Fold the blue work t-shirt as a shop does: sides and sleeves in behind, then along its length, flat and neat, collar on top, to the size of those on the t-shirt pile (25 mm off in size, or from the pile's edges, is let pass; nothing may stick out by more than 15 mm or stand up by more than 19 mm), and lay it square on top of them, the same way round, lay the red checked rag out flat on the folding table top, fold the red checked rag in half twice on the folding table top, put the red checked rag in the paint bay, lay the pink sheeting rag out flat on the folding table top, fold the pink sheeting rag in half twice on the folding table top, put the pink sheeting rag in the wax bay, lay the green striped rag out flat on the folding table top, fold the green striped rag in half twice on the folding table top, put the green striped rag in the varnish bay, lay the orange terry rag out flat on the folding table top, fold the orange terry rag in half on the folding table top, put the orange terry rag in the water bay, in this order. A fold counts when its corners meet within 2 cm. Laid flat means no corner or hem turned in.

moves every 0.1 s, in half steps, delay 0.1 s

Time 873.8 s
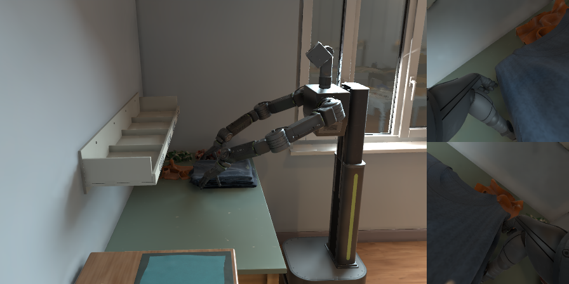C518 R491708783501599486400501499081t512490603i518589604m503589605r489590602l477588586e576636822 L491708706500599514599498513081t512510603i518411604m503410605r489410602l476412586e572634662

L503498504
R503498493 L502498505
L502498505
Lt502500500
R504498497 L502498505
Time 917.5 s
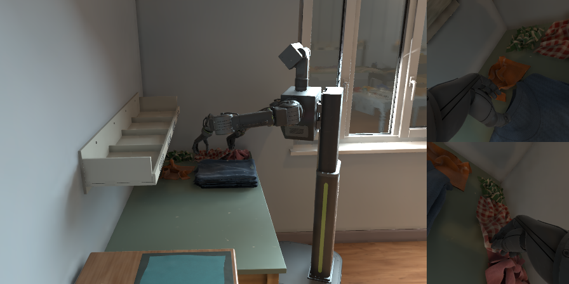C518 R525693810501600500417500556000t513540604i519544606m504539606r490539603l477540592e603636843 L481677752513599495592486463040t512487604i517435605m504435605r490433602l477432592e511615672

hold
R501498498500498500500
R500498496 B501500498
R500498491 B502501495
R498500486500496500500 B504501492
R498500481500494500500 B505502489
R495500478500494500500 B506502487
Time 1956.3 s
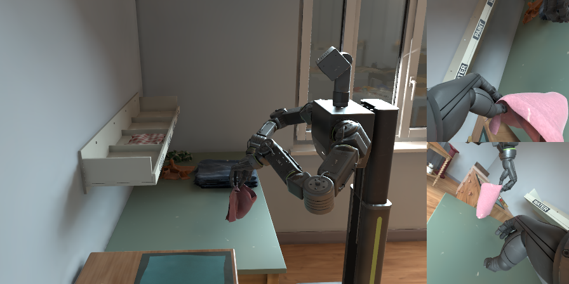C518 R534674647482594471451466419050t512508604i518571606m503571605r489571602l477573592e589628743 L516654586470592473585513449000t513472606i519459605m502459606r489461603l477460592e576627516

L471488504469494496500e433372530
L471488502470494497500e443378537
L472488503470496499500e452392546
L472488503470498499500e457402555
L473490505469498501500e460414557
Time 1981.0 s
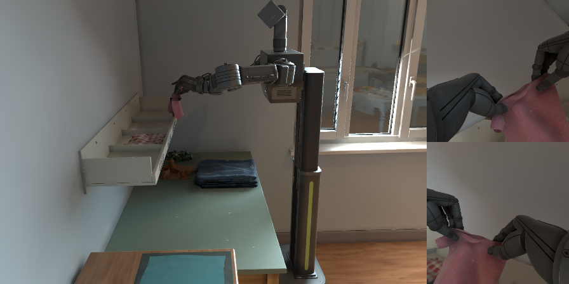C518 R455582728438552441436423499000t515528606i517541605m505540606r489539603l477575592e529591821 L455582705428561534565576500000t514472606i519459605m502460606r490461603l477460592e514553620

hold
hold
hold
hold
hold
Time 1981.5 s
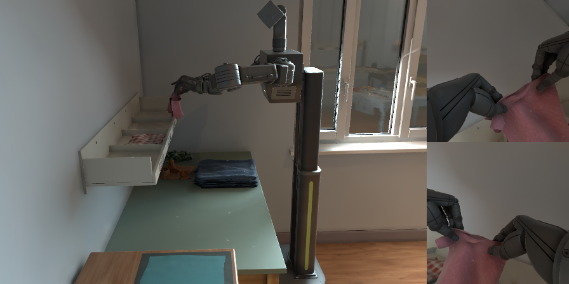C518 R455582729438552441436423499000t515528606i517541605m505540606r489539603l477575592e529591822 L455582706428561533565576500000t514472606i519459605m502460606r490461603l477460592e514553620

hold
R497498501 L497498501
R490498502 L491498500
R479498501 L478498501
R468498503 L466498502
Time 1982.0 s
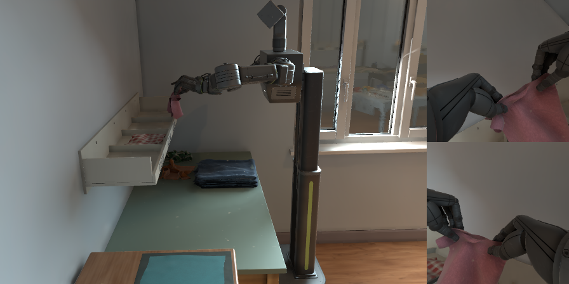C518 R453582729439552441436423499000t515528606i517541605m505540606r489539603l477575592e528591821 L453582706428561533565576500000t514472606i519459605m502460606r490461603l477460592e514553620

R454498503 L454500505
R445500505 L445500505e488496516
R440500505 L440500505e485496522
R438500504 L438500504e486498520
R437500504 L439500503e487502523
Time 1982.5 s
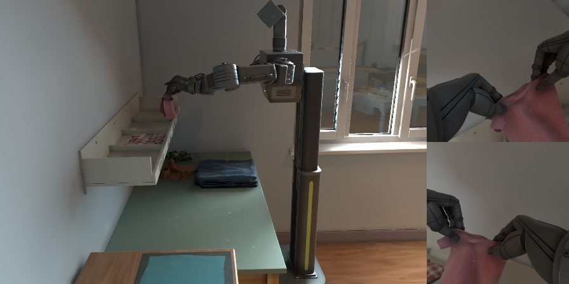C518 R443582729439552440436423499000t515528606i517541605m505540606r489539603l477575592e524590818 L442582707428561533565576500000t514472606i519459605m502460606r490461603l477460592e511553623

R437500504e468490474 L439500503e486504525
R437502502 L437500502e486504526
R437502502 L435500503e483504527
R440506501 L437504502e485506528
R440504501 L439502503e484506530
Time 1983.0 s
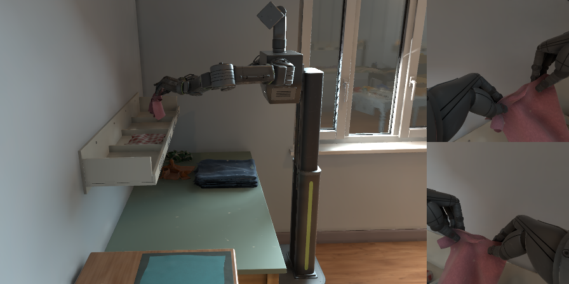C518 R429583730439552440436423499000t515528606i517541605m505540606r489539603l477575592e518588812 L429583707428561534565576500000t514472606i519459605m502460606r490461603l477460592e508553628

R442508502 L439506503e481514535
R441504503 L437506502e484512534
R441510503 L437512502e482516538
R440512505 L440514501e481520540
R438514504 L440514501
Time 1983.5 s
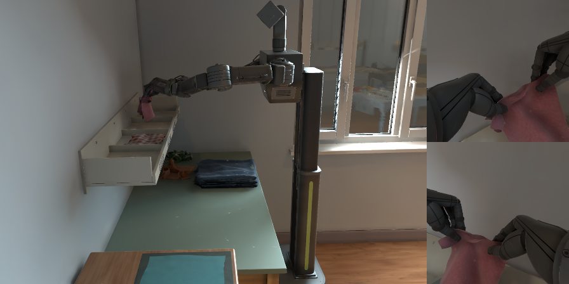C518 R416585730439552440436423499000t515528606i517541605m505540606r489539603l477575592e513588805 L415585708428561534565576500000t514472606i519459605m502460606r490461603l477460592e505556635

R442520502 L443518500
R451528501501502498500 L450528499
R462538502 L461538499500500500500
R475542502500502496500 L474542499501500498500e490534535
R484542501500500496500 L485540500500500496500e494526528
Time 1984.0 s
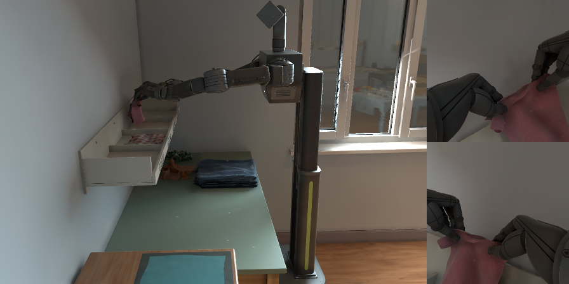C518 R404592730439553441435424499000t515528606i517541605m505540606r489539603l477575592e510589795 L403591708429561534565576500000t514472606i519459605m502460606r490461603l477460592e502562642

R493534501500500496500 L494534499500500496500e497516521
R497526501 L498526499
R502514501501502498500
hold
R504500500
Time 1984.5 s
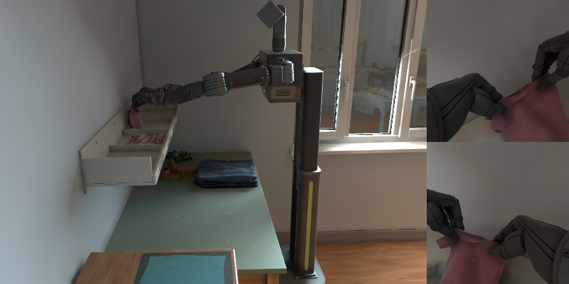C518 R402597731440554441433426499000t515528606i517541605m505540606r489539603l477575592e510591792 L402597708430563534567574500000t514472606i519459605m502460606r490461603l477460592e502564645

hold
L504498500
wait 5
R506498501 L505498498
R507500499 L508500497501500498500
R510502498501500498500 L512500497
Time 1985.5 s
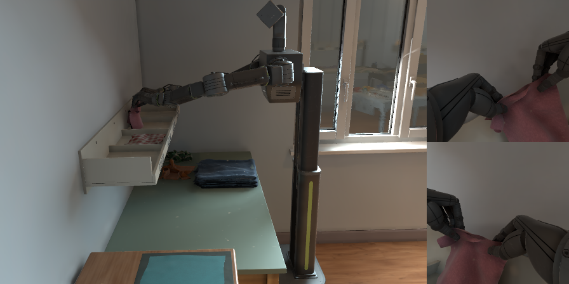C518 R403598731440554441433426499000t515528606i517541605m505540606r489539603l477575592e510591793 L402597708430563534567574500000t514472606i519459605m502460606r490461603l477460592e502565645

R512502497 L515500496
R515502496 L518502495501500498500
R515502496501500498500 L518502495
R515504496 L518504495499500497500
R514504498499498497500 L517504497499500497500
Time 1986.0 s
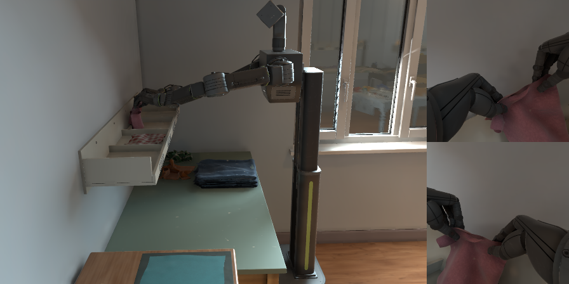C518 R405599730441555441432427499000t515528606i517541605m505540606r489539603l477575592e511592794 L405598707431564534568573501000t514472606i519459605m502460606r490461603l477460592e503564642

R516504499 L517506497500500496500
R516504499499500497500 L517506497
R519506498501500498500 L517506497
R516506499502500496500 L516504499501500498500
R516506499 L515504500499500497500
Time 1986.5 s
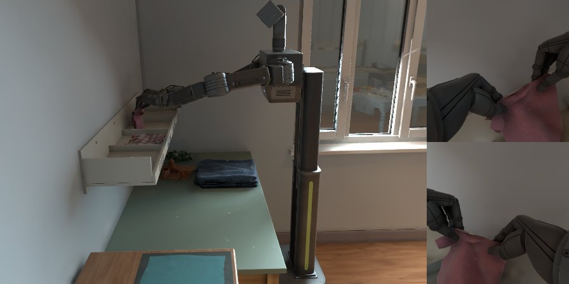C518 R407600729442556441431428499000t515528606i517541605m505540606r489539603l477575592e512592796 L407599707432565534570572501000t514472606i519459605m502460606r490461603l477460592e503564640

R515506500 L513504500500500496500
R516506499499500497500 L513506500
R516506499499500497500 L516506499
R513506500500500496500 L516506499501500498500
R513506500 L516506499500500496500
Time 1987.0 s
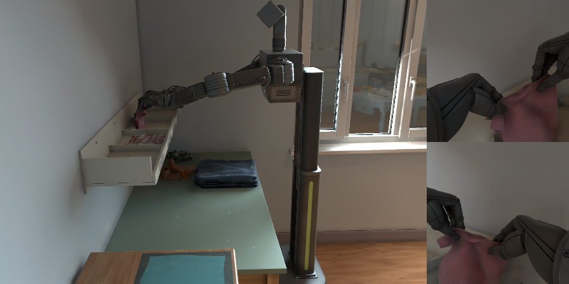C518 R410602729443557441430429499000t515528606i517541605m505540606r489539603l477575592e513593798 L410601707434567534571570501000t514472606i519459605m502460606r490461603l477460592e504564639

R513506500 L516506499
R515506500500500496500 L516506499500502496500
R515506500 L516506499
R515506500500500496500 L515506500500502496500
R515508500 L515506500e500494500
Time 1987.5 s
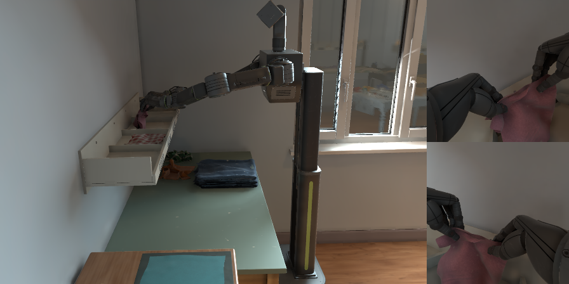C518 R412603729445559441428431499000t515528606i517541605m505540606r489539603l477575592e514593800 L412603707436568534573568500000t514472606i519459605m502460606r490461603l477460592e504564637

R515508500500500496500 L513506500500500496500
R516508499 L513506500
R515510500500500496500 L514508498500500496500
R513510500 L514508498
R513508500500500496500 L514508498500500496500
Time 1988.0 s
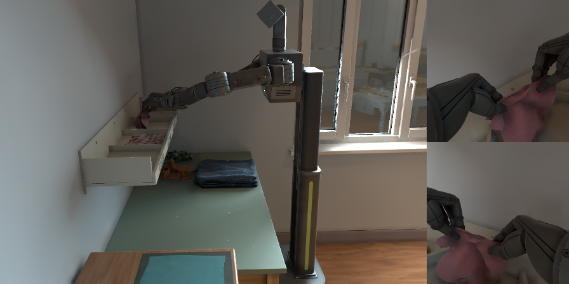C518 R415605729446560441426433499000t515528606i517541605m505540606r489539603l477575592e515593802 L415604707438570534575566500000t514472606i519459605m502460606r490461603l477460592e505563637

R513508500 L514508498
R513508500500500496500 L515508500500500496500
R513508501500500496500 L515508500500500496500
R513506501500500496500 L515506500500500496500
R513506500500500496500 L513506500500500496500
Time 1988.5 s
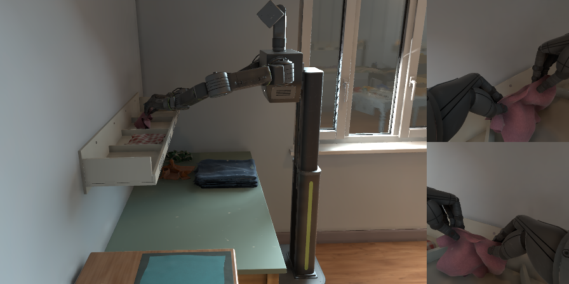C518 R417608729448562441424435499000t515528606i517541605m505540606r489539603l477575592e516593803 L417607707440572534577564500000t514472606i519459605m502460606r490461603l477460592e505563636

R513508500500500496500 L513506500500500496500
R513508500501500494500 L513508500500500496500
R513508500 L513508500500500496500
R513508501502500496500 L512510499500500496500
R513510501500498496500 L512510499500500496500
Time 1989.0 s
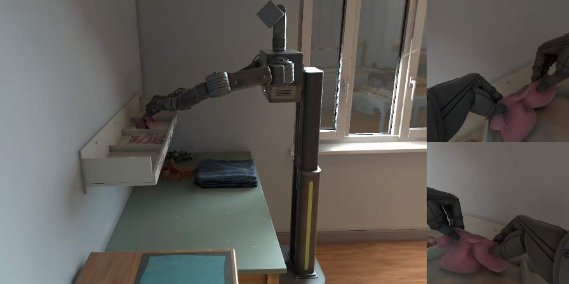C518 R420609729450564441422438499000t515528606i517541605m505540606r489539603l477575592e516593805 L419609707442574534579561501000t514472606i519459605m502460606r490461603l477460592e505563635

R513510501501498494500 L512510499500500496500
R513510501 L513510500501500494500
R511510501501500494500 L512510499
R511510501 L512510499501500494500
R511510501501500494500 L512510499
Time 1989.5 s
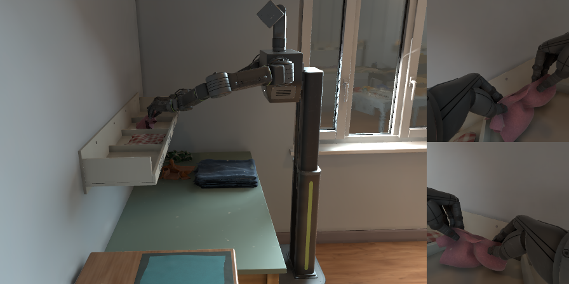C518 R422612730453566441419441499000t515528606i517541605m505540606r489539603l477575592e517592806 L422611707445576534581558501000t514472606i519459605m502460606r490461603l477460592e505564635

R513510501501500494500 L512510499501500494500e499494502
R511510501501500494500 L512510499501500494500
R511510501499500493500e494490504 L512508499499502493500
R511510501499500493500e494490504 L512510499499502493500
R511510501501500494500e495490502 L510510498499500493500
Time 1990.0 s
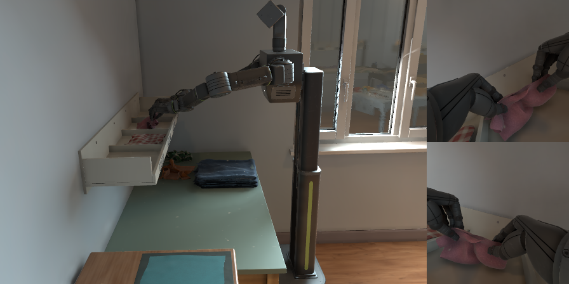C518 R424615730456568441416445499000t515528606i517541605m505540606r489539603l477575592e517591807 L423614707449579534584554500000t514472606i519459605m502460606r490461603l477460592e505563635

R512512499501500494500e496492500 L510510498501500494500
R512512499501500494500 L510510498501500494500
R511512501500500491500 L510512498500500491500
R511510501500500491500 L508510497
R508510502 L507508499499500493500
